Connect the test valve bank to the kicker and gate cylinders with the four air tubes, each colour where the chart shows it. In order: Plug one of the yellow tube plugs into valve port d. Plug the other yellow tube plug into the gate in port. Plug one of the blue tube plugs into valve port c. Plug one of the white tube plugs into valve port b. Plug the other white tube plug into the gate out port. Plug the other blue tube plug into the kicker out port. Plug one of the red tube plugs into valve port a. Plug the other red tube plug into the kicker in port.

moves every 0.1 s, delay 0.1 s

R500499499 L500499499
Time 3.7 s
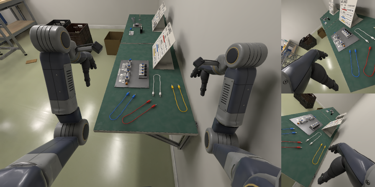C548 R567599348500600500496500600096t515488623i521606624m504606625r487607622l472604602e574616288 L448590354500600500504500400096t515512623i521394624m504394625r487393622l472396602e443607294

Rm500498500
Ri498500500m500481499r500489501l500498501
Ri496500500m500456485r500458494l502476507
Ri495500500m502445462r502437467l506446496 L499500498
Rm502460457r503450448l507439468
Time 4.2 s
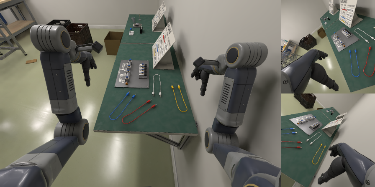C548 R567599348500600500496500600080t515488623i517606624m504560609r488562613l474576609e574615288 L448590354500600500504500400096t515512623i521394624m504394625r487393622l472396602e443607294

Ri498500500m502483469l505462455
Rl501489465
Rm500499494l500500486
Rm500500496r500501495l501500495
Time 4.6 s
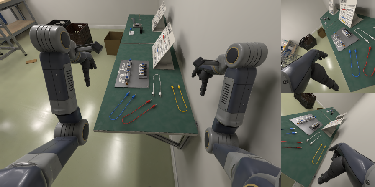C548 R567599348500600500496500600072t515488623i515605624m506544577r490539571l478538563e574615288 L448590354500600500504500400096t515512623i521394624m504394625r487393622l472396602e443607294

Rl501501497 B500501499
Rl500501497 B502504496
Rr500500499l500501499 B503508492
B505513488
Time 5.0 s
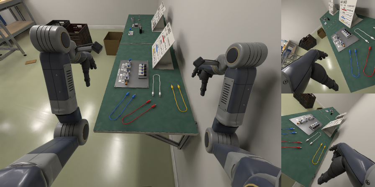C548 R567599348500600500496500600072t515488623i515605624m506544575r490540566l479539560e573615288 L448590354500600500504500400096t515512623i521394624m504394625r487393622l472396602e442607294

B507517485
B509521481
B510525477
B511529473
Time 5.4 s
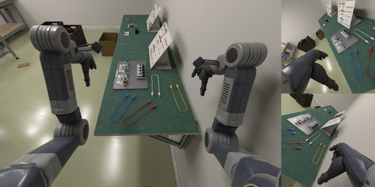C548 R567599348500600500496500600072t515488623i515605624m506544575r490540566l479539560e574615288 L448590354500600500504500400096t515512623i521394624m504394625r487393622l472396602e443607294

B513532469
B515536466
B517539463
B518542460
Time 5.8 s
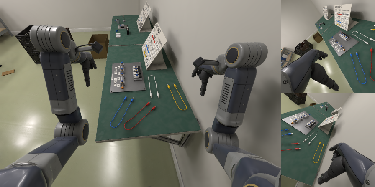C548 R567599348500600500496500600072t515488623i515605624m506544575r490540566l479539560e574615288 L448590354500600500504500400096t515512623i521394624m504394625r487393622l472396602e442607294

B519546457
B521549454
R498499498 B523552451
B524554448
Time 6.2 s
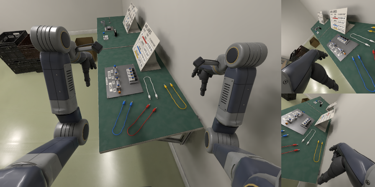C548 R567599348500600500496500600072t515488623i515605624m506544575r490540566l479539560e574616288 L448590354500600500504500400096t515512623i521394624m504394625r487393622l472396602e443607294

B524557446
B525559444
B527561442
B528562441
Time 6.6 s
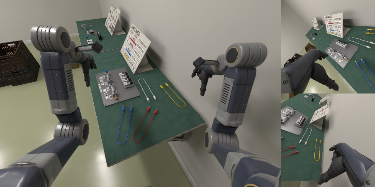C548 R567599348500600500496500600072t515488623i515605624m506544575r490540566l479539560e574616288 L448590354500600500504500400096t515512623i521394624m504394625r487393622l472396602e443607294

B529564439
B529565438
B530566437
B530567436
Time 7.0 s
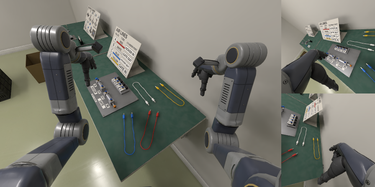C548 R567599348500600500496500600072t515488623i515605624m506544575r490540566l479539560e574616288 L448590354500600500504500400096t515512623i521394624m504394625r487393622l472396602e443607294

B531568435
B531568435
B531568435
B530568435
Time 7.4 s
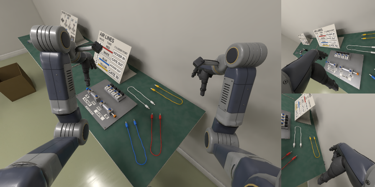C548 R567599348500600500496500600072t515488623i515605624m506544575r490540566l479539560e574616288 L448590354500600500504500400096t515512623i521394624m504394625r487393622l472396602e443607294

B530568435
B530567436
B530566437
B529565438
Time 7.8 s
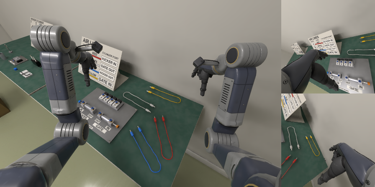C548 R567599348500600500496500600072t515488623i515605624m506544575r490540566l479539560e574616288 L448590354500600500504500400096t515512623i521394624m504394625r487393622l472396602e443607294

B529564439
B528563440
B527561442
B525558444
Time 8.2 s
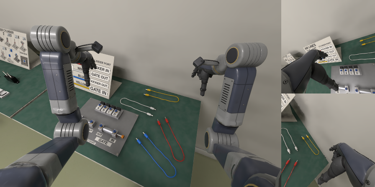C548 R567599348500600500496500600072t515488623i515605624m506544575r490540566l479539560e574616288 L448591354500600500504500400096t515512623i521394624m504394625r487393622l472396602e443607294

B524556447
B523554449
B522551451
B521548454
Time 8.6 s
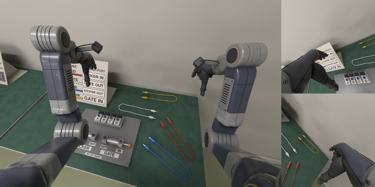C548 R567599348500600500496500600072t515488623i515605624m506544575r490540566l479539560e575616288 L448590354500600500504500400096t515512623i521394624m504394625r487393622l472396602e443607294

B520545457
B518542460
B516539463
B515536467
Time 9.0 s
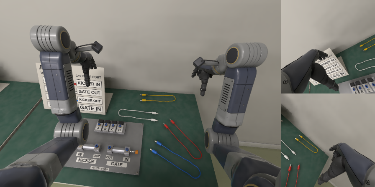C548 R567599348500600500496500600072t515488623i515605624m506544575r490540566l479539560e575616288 L448591354500600500504500400096t515512623i521394624m504394625r487393622l472396602e443607293

B513532470
L501499499 B511528474
B510524477
B508520481
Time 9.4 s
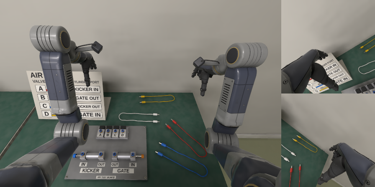C548 R567599348500600500496500600072t515488623i515605624m506544575r490540566l479539560e575616288 L448590354500600500504500400096t515512623i521394624m504394625r487393622l472396602e444607294

B506516485
B505512489
B504508492
B502504496
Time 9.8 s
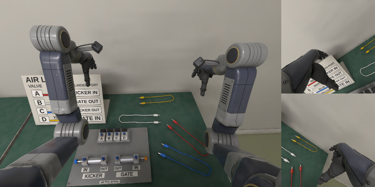C548 R567599347500600500496500600072t515488623i515605624m506544575r490540566l479539560e575616288 L448590354500600500504500400096t515512623i521394624m504394625r487393622l472396602e443607294

hold
hold
hold
hold
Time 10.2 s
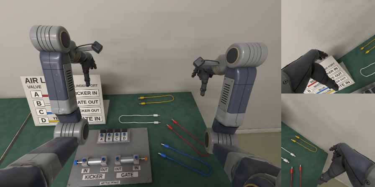C548 R567599348500600500496500600072t515488623i515605624m506544575r490540566l479539560e574616288 L448590354500600500504500400096t515512623i521394624m504394625r487393622l472396602e443607294

hold
R491502503500500502500t500505501i500495501
R482505508500499504500t500512501i500489501
R474510512499499507500t500512501i500487501
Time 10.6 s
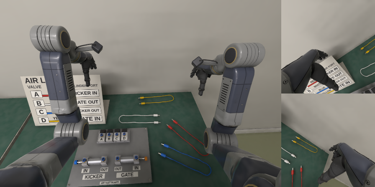C548 R563600349497600500495500600063t515493624i515599625m506544575r490540566l479539560e572616288 L448590354500600500504500400096t515512623i521394624m504394625r487393622l472396602e443607294

R468514516499499509500t500513500i500487500
R465517517500499509500t500512500i500487500
R466517517500499509500t500513500i500487500
R469519516499499509500t500513500i500487500
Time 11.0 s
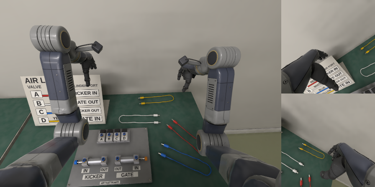C548 R548607357483599498493501600038t515509624i515582625m506544575r490540566l479539560e566619287 L448590354500600500504500400096t515512623i521394624m504394625r487393622l472396602e443607294

R471520515500499510500t500511500i500488500
R472521514500499510500t500509500i500495500
R473522513500499509500t500508500i500496500
R475523513500499509500t500502500i499497500
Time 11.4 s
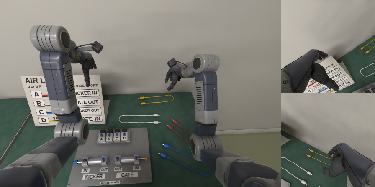C548 R535616364470595496491501600021t515522624i516572625m506544575r490540566l479539560e561621285 L448590354500600500504500400096t515512623i521394624m504394625r487393622l472396602e443607294

R476524512500499510500t500503500
R477525512500499510500t500505499i500494499m500500499r500500499l500500499
R479526511500499509500t500502500i500499500m500500499r500499500
R481526510499499509500t500505499i501494499r500500499
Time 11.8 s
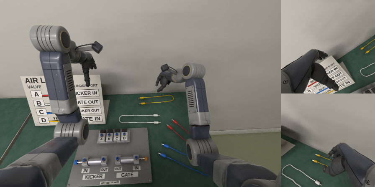C548 R524627370457590495489501599014t515526624i515568625m506543574r490540566l479539559e558624282 L448590354500600500504500400096t515512623i521394624m504394625r487393622l472396602e443607294

R482527509499500510500t500499500i500501500m500500501r500500501
R482527509500500510500l500500501
R484528508500499509500i499503501
R486529507500499508500
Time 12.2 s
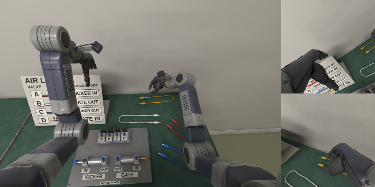C548 R516640374444583492488501599015t515526624i515568625m506543574r490540567l479539560e555626279 L448590354500600500504500400096t515512623i521394624m504394625r487393622l472396602e443607294

R487530507500500507500r500500499
R487531506500500504500
R488532505
R491531504
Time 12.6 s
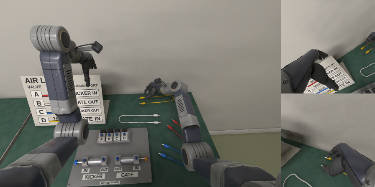C548 R510654377439579491487501599016t515525624i515569626m506543574r490540566l479539560e553626279 L448590354500600500504500400096t515512623i521394624m504394625r487393622l472396602e443607294

R493528503
R495521502
R497514500
R499507499
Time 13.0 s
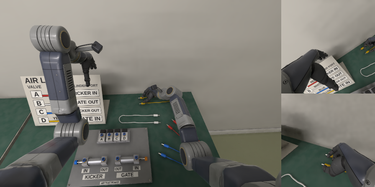C548 R508663379439579492487500599016t515525624i515569626m506543574r490540566l479539560e552625279 L448590354500600500504500400096t515512623i521394624m504394625r487393622l472396602e443607294

hold
hold
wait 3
R500498499
hold
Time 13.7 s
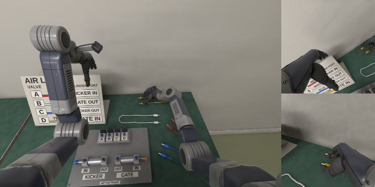C548 R508664379439579492487500599016t515525624i515569626m506543574r490540566l479539560e552626279 L448590354500600500504500400096t515512623i521394624m504394625r487393622l472396602e443607294

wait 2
R501500498
R501502498
R502504499
R502505499
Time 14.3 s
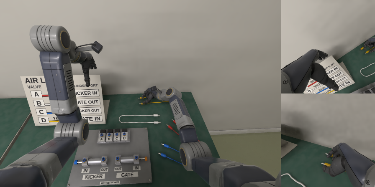C548 R508665379439579492487500599016t515525624i515569626m506543574r490540566l479539560e552626279 L448590354500600500504500400096t515512623i521394624m504394625r487393622l472396602e443607294

R501505499
R500505499
R500504499
R500504499
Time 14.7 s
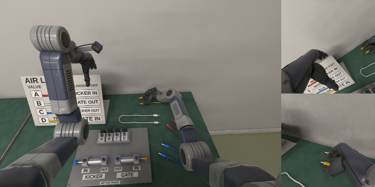C548 R508667379439579492487500599016t515525624i515569626m506543574r490540566l479539560e552626279 L448590354500600500504500400096t515512623i521394624m504394625r487393622l472396602e443607294

R500505499
R500505499
R500504499
R500504499
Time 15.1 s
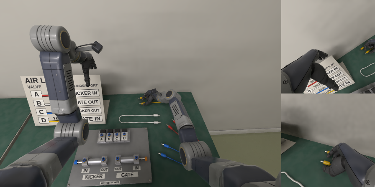C548 R508670379439579492487500599016t515525624i515569626m506543574r490540566l479539560e552625280 L448590354500600500504500400096t515512623i521394624m504394625r487393622l472396602e443607294

R501504499
R501503498
R500502499
R500502499
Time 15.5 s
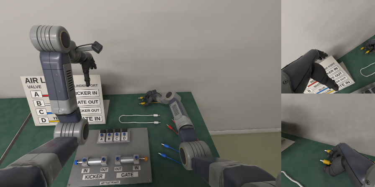C548 R509672379439579492487500599016t515525624i515569626m506543574r490540566l479539560e552625280 L448590354500600500504500400096t515512623i521394624m504394625r487393622l472396602e443607294

hold
R500501498
hold
R500501499
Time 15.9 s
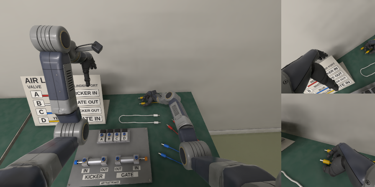C548 R508672379439579492487500599016t515525624i515569626m506543574r490540566l479539560e552625280 L448590354500600500504500400096t515512623i521394624m504394625r487393622l472396602e443607294

hold
R500500499
hold
R500501498
hold
R500499499
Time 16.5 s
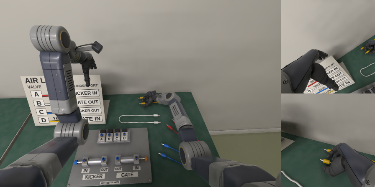C548 R508673379439579492487500599016t515525624i515569626m506543574r490540566l479539560e552625280 L448590354500600500504500400096t515512623i521394624m504394625r487393622l472396602e443607294

hold
hold
Ri500500499
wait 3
Rt500504501i500498501
hold
Rt500504500i500497500
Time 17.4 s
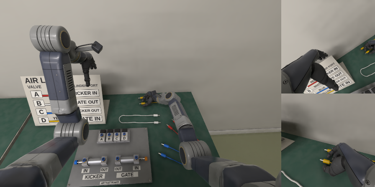C548 R508673379439579492487500599013t515527625i515568626m506543575r490540566l479539560e552625280 L448590354500600500504500400096t515512623i521394624m504394625r487393622l472396602e443607294

Rt500506500i500494500
Rt499506500
Ri500495500
Rt499506500i500494500
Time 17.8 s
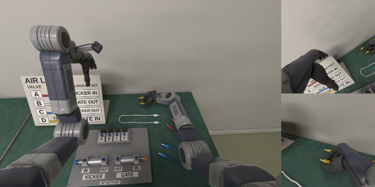C548 R508673379439579492487500599005t516533625i515562626m506543575r490540566l479539560e552625280 L448590354500600500504500400096t515512623i521394624m504394625r487393622l472396602e443607294

Rt499506499i500494500
Ri500498500
R500500498t501511496i502490496m500500499l500500499
Rt502522491i504478490m500500497r500500497l501500497
